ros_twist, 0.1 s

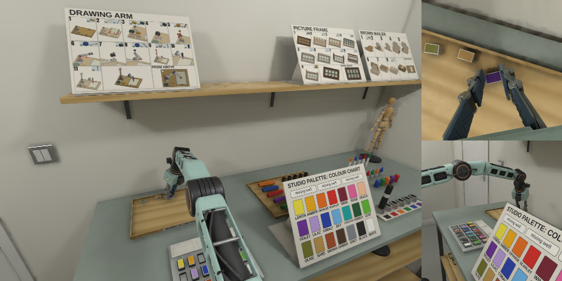R 821 49 38, 32 20 -93, 55 -84 0, 30. Base. Camera 8 105 667, 87 -30 -39, -33 -95 0

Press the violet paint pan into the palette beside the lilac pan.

twist: {linear: {x: 0.000, y: 0.000, z: 0.000}, angular: {x: 0.00, y: 0.00, z: 0.00}}
gripper: {position: 0.024}
cmd_vel: {linear: {x: 0.000, y: 0.000}, angular: {z: 0.00}}
